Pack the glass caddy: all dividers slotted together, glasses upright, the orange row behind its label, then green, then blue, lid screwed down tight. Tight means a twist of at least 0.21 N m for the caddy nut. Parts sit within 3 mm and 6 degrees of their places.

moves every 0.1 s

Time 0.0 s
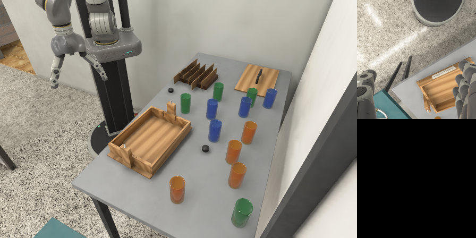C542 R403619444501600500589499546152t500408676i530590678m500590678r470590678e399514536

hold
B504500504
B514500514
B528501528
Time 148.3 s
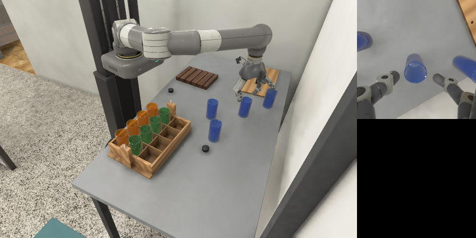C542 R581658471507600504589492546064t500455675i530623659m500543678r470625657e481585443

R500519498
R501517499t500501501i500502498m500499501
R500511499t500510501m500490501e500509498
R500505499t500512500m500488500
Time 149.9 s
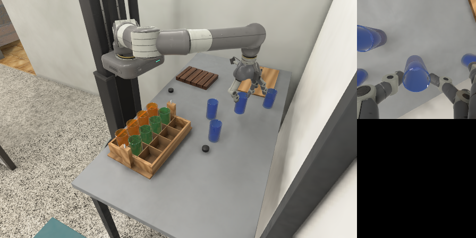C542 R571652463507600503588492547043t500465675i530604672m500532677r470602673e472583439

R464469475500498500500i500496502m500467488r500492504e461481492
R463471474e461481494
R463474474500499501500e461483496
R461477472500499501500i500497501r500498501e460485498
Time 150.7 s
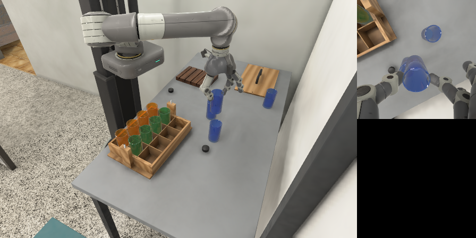C542 R537634439508600504586492551043t500465675i530596676m500532677r470595676e436570436

R456497471500499501500e459497504
R456499471500499501500e460498506
R457500471500499501500e463498507
R458500470500498501500e465498508
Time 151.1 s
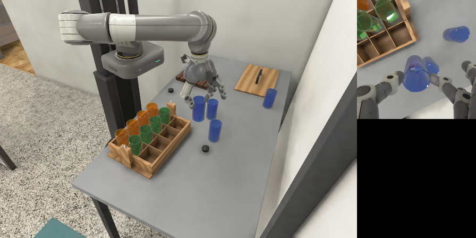C542 R518633426507600504585492553043t500465675i530595676m500532677r470595676e417570439

R458501469e467497510
R457501469500499501500e468499511
R456500470e470498512
R456501471500499500500e472498512
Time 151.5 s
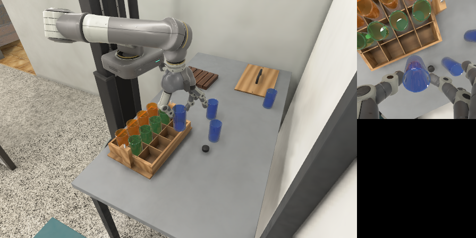C542 R501634414507600504584492554043t500465675i530595676m500532677r470595676e403570443

R458502471e476499511
R460506472500499501500e479502510
R460511472500498501500e481505508
R462517473t500521494m500468489e482508506
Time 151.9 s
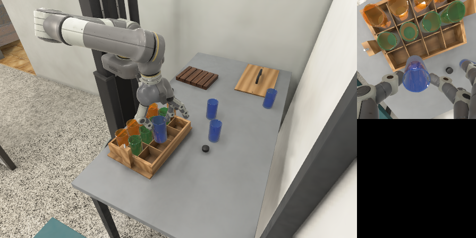C542 R480638400507600505582491557043t500465675i530595676m500532677r470595676e392571448

R465523473499499501500e485510504
R477524482e490512501
R492521493
R500513499
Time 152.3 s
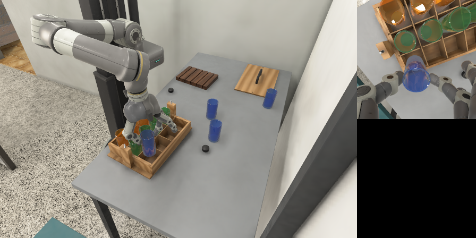C542 R472648393507600505582492557043t500465675i530595676m500532677r470595676e388576448

R501505501
Rm500469489
hold
R500499500
hold
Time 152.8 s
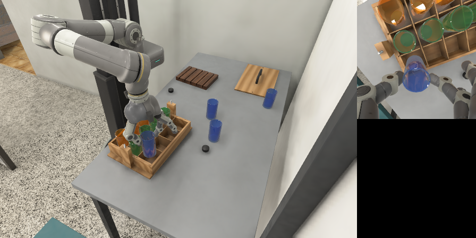C542 R472648393506600504582493557043t500465675i530595676m500532677r470595676e388576448

R500503500
R499514500
R499524500
R501527499e498517496
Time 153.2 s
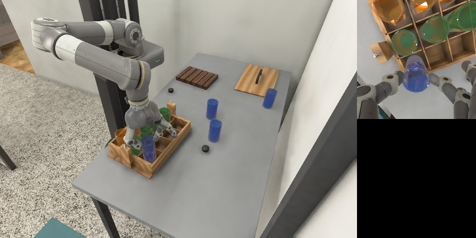C542 R472656393506600504582493557043t500465675i530595676m500532677r470595676e387579447

R502524500e499518495
R501518500e499512497
R500512500
R499505500
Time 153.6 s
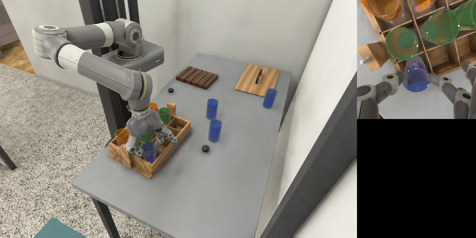C542 R472663393506600504582493557043t500465675i530595676m500532677r470595676e387585446

hold
hold
R500501500t500519495m500471491
R500502501t500509498m500487497
Rt500499500m500500501
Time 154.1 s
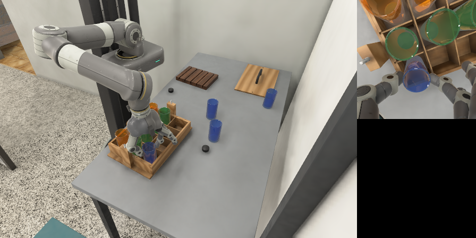C542 R472663393506600504582493557043t500465675i530595676m500532678r470595676e387585446

Rt500498500m500501500
Rt500497500m500502500
Rt500496500m500503499
Rt500491500i500511495m500509499r500511494
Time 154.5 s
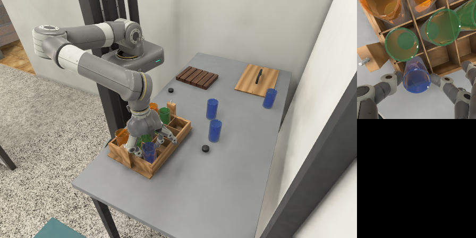C542 R472663393506600504582493557049t500463675i530595676m500535678r470595676e387585446

Ri500516491m500508500r500519489
R500499500i500521488r500520488
R500488501i500518488r500517488
R501474502i500513490r500511492
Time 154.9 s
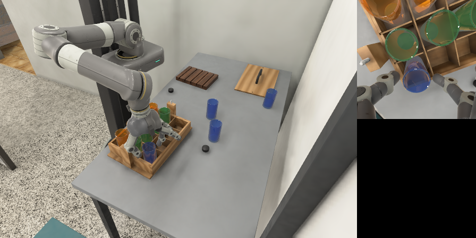C542 R472661393506600504582492557064t500455675i530617664m500543678r470616664e387584446

R509468507499499499500i500507494r500508494e503484503
R520470514499498499500i500504496e506488500
R531479520499498499500e512491496
R540487525499497499500i500502499r500500499e517495492
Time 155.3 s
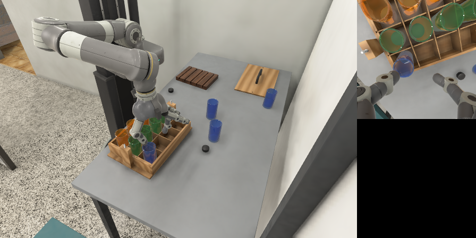C542 R480649399508600503580492559065t500455675i530623658m500543678r470624657e390578446

R545494528499497499500e521499489
R546497530499498499500r500501498e523501488
R546498531499498499500r500505496e526502487
R546498531499498498500r500505496e528501488
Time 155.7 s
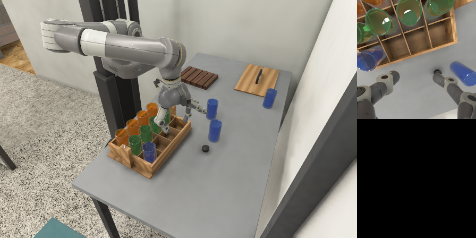C542 R498647410509600501578493562065t500455675i530625657m500543678r470620661e400577441

R546499531499498498500e531502488
R544499529499497498500e532502489
R543498529499497498500e533502490
R542498528499498498500e534503491
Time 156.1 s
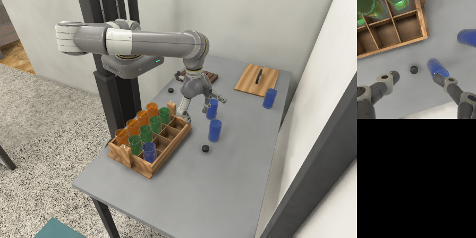C542 R520646425510599499576492565065t500455675i530625657m500543678r470625657e415578436

R542499528498498498500e536501493
R543499529498497498500e539499495
R544498530e541501496
R545497528499498498500e543501498
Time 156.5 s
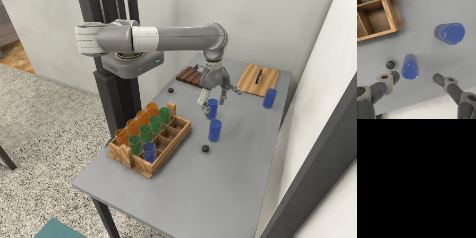C542 R539646438512599497574493567065t500455675i530625657m500543678r470625657e433577434

R545499527499498498500e543502500
R543502527499498498500e542503502
R542503528499497498500e542503504
R543500530499497498500e543502507
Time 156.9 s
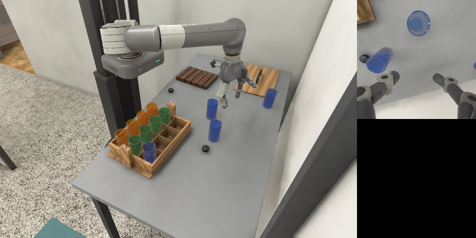C542 R559646450514599496571493570065t500455675i530625657m500543678r470625657e452578435

R544498531499498498500e544501510
R544498530498498498500e544502512
R544499529498497498500e544502515
R545500529499497498500e542503517
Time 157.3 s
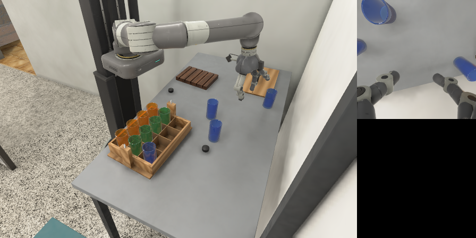C542 R576646462515599495569493572065t500455675i530625657m500543678r470625657e472578441

R545500529499498498500e542503520
R544500529499498498500e541504522
R543503529499498497500e541506524
R542508529498498497500e538509525
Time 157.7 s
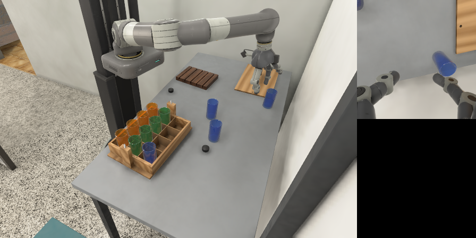C542 R598646476518598494566493575065t500455675i530625657m500543678r470625657e492580451

R541513528498497498500e537511527
R539517527499497498500e535514527
R530517520499498498500e524514520
R519515511499499498500
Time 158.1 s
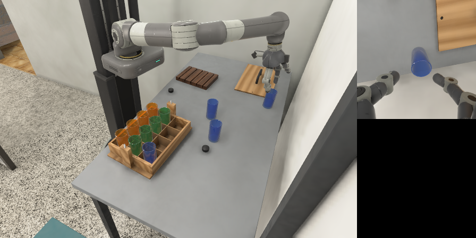C542 R614653488519598493563493577065t500455675i530625657m500543678r470625657e507585463

R509509504
hold
hold
hold
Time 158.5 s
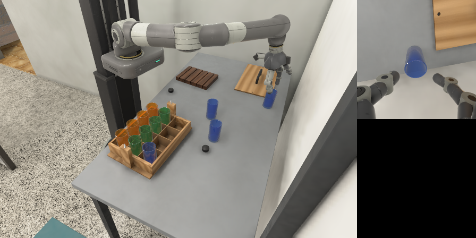C542 R617655489520598492563493577065t500455675i530625657m500543678r470625657e509587465

R499510499
R499519498
R500521498
R501516499t500504500m500496500
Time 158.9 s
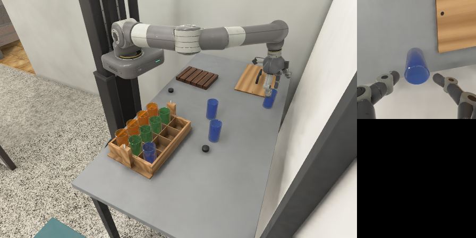C542 R617662489521598492563493577065t500455675i530625657m500543678r470625657e509590464

R501510500t500512500m500488500
R500504501
R499502500t500503500m500499500e499505498
Rt500504499i500498502m500492498r500498501
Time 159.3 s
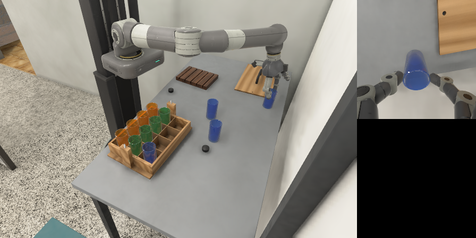C542 R617664489521598492563493577048t500463676i530625657m500535678r470625657e509592463

Rt500512497i500495504m500477493r500495504
R500500500t500522493i500492507m500465487r500493506
Rt500523493i500492506m500467488r500492506
Rt500526492i500492506m500465487r500492506
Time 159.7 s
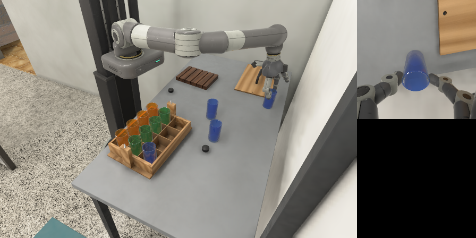C542 R617665489521598492563493577043t500464675i530618663m500531677r470618663e509592463

R499498499i500492506r500492506
R495488497i500492505r500492505
R489477493500502499500i500492505r500492505
R478470488500504499500i500493504r500492505
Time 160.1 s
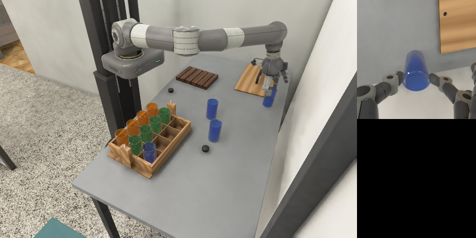C542 R615660487521597492564492576043t500465675i530607670m500532677r470607670e506589461

R469468483500505500500i500492504r500492505e474480480
R464468479500506501500t500524493i500493504r500492504e469481478
R462470477500506501500i500494503e466480479
R460473477500506501500i500495502r500496502e463480480
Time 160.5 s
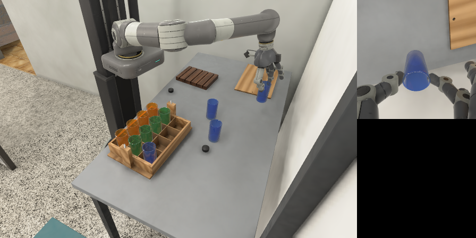C542 R600646478521597490570492571043t500466675i530599675m500532677r470598675e493580452

R458477477501507501500t500523493r500496501e461483481
R457482477501507501500i500497501m500465487r500497501e460486482
R456486475500506501500e459488483
R455490475500506501500e457491484
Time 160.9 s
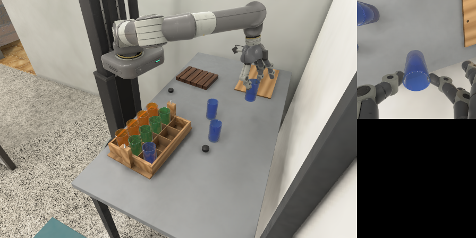C542 R581638468520597488577492564043t500466675i530595676m500532677r470594676e474574443

R454494474500506501500e455494486
R454496473500506501500e454496488
R453497472501506501500e453496490
R453498471501506501500e452497492
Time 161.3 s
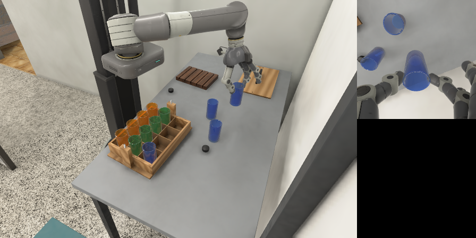C542 R563636458519597486581492558043t500466675i530595676m500532677r470594676e453572437

R454498470500506501500e452498495
R455498471500506501500e454499498
R456497473500506501500e455498501
R455499473500506501500e455500503
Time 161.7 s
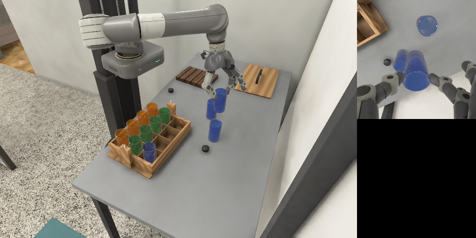C542 R543636445518597485586492550043t500466675i530595676m500532677r470594676e432572436

R454502473500506501500e455501505
R455502473500506501500t500522493m500466488e456502507
R456501473500506501500e458502509
R456499474500506501500e459502511
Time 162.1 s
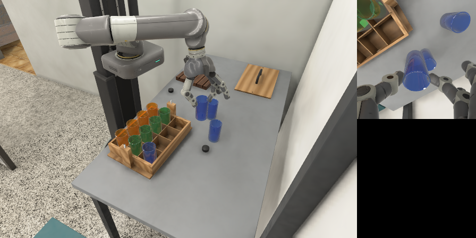C542 R521636431516597484591492541043t500466675i530595676m500532677r470594676e411573439

R456497475500506501500
R455499475500506501500
R453503475500506500500e461505517
R453507476500506500500e462509517
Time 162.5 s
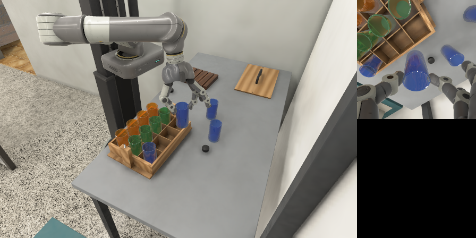C542 R501636420515597482594492533043t500466675i530595676m500532677r470595676e393574446

R454511477500507501500e466507518
R460516479500506501500e473508515
R469521482500505501500e478511511
R482522488e489511504
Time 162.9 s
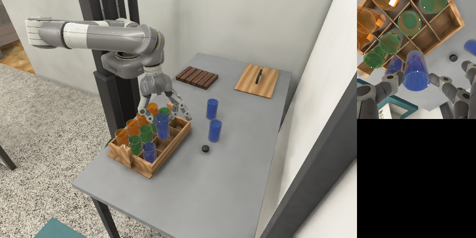C542 R483643410513597482597492524043t500466675i530595676m500532677r470594676e380579452

R494518495
R500510500499501500500
R500503501
hold
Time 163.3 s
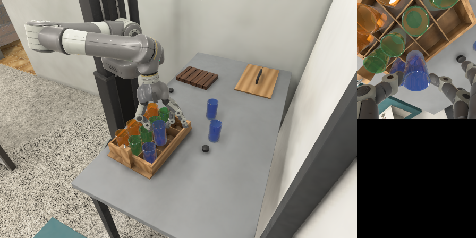C542 R481649409512597481597492523043t500466675i530595676m500532677r470594676e379582452

hold
R500511499m500467488
R500523499
R499527499e500515496
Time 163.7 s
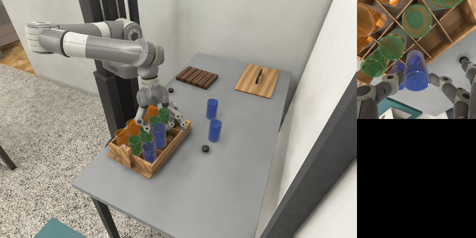C542 R481652409512597481597492523043t500466675i530595676m500532677r470594676e379584452

R499524499e499515497
R499518500500500500500e499511498
R500512500
R500506500
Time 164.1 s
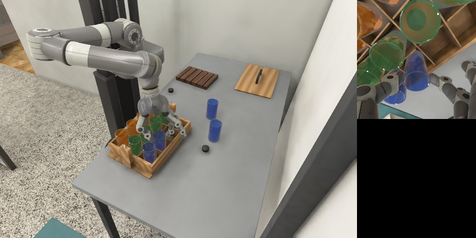C542 R481662408512597481597492523043t500466675i530595676m500532677r470594676e378589450

R500502501
hold
hold
R500501500t500516496m500475492
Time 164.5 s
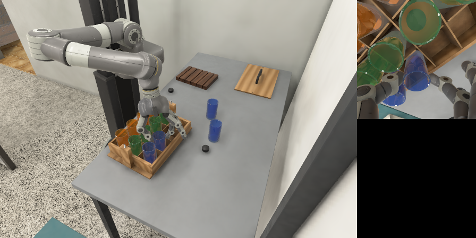C542 R481663409512597481597492523043t500466675i530595676m500532677r470594676e378589450

R500502500t500506499m500491498
Rt500499500m500501500
Rt500498500m500502500
Rt500496500m500502500
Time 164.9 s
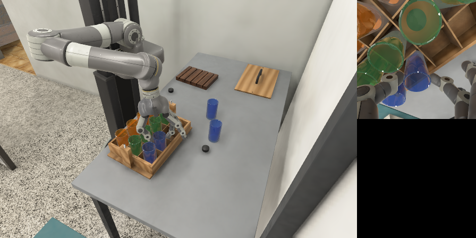C542 R481663409512597481597493523048t500464675i530595676m500535678r470594676e378589450

Rt500495500m500503500
Rt500490500i500514493m500508500r500514493
Rt500492500i500520489r500517491
R500498500i500522486r500520488
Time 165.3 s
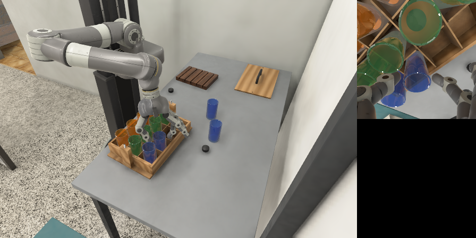C542 R481663409512597481597492523063t500456675i530610668m500542678r470608669e378589450

R500487500t500498501i500516489r500517488
R501475501501500500500i500511492r500513490
R509471503502500501500i500506495e509485497
R520474506503500501500r500504497e519487490
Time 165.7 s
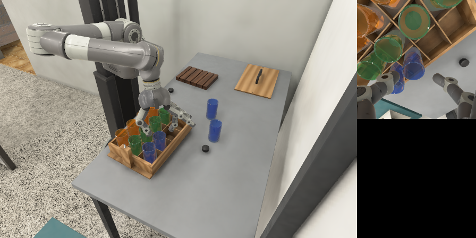C542 R483653410512598483597492523065t500454676i530622659m500543678r470623658e380585450

R532482509504500501500i500502498e528489484
R540489513505500501500i500504497e535493480
R546494515504500501500e542496478
R548497515504500501500i500502498e545498479
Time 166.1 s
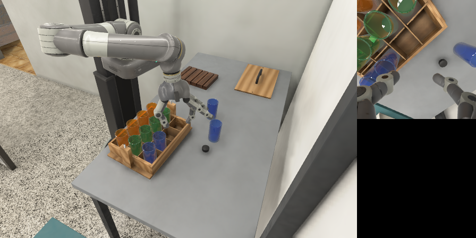C542 R501649415510599489597493522065t500455676i530624657m500543678r470625657e395581442

R549498515504500501500e546499481
R549498515504500500500e546501484
R547500515504500500500e546504486
R545504515504500500500
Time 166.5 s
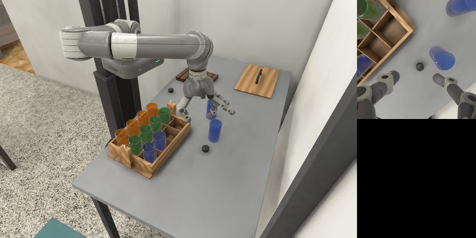C542 R522648422509600495597493522065t500455676i530625657m500543678r470625657e416581435

R543510515504500500500
R539515514504500500500
R529516512503499500500e529515494
R519514508502499500500
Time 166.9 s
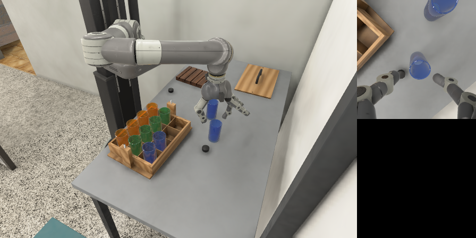C542 R538655428507600501597493522065t500455676i530625657m500543678r470625657e433585432

R509508504
R503502501
hold
hold
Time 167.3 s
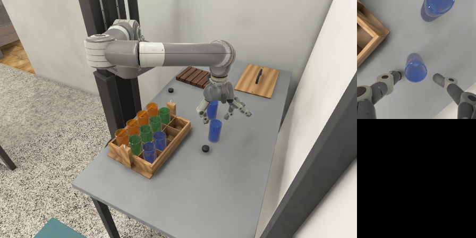C542 R539656429507600501597492522065t500455676i530625657m500543678r470625657e436587431

R500509500
R501518499
R501519499
R501515500t500504500m500496501
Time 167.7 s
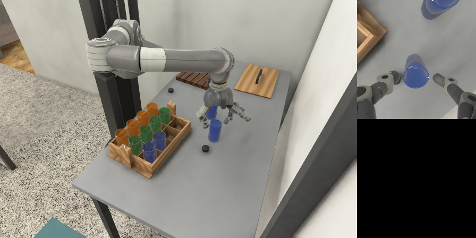C542 R539663428507600502597492522065t500455676i530625657m500543678r470625657e436589431

R501509500t500512500m500488501
Rt500512500m500488500
R499501500t500503499m500496499
R499501500t500509498i500495504m500486496r500498502
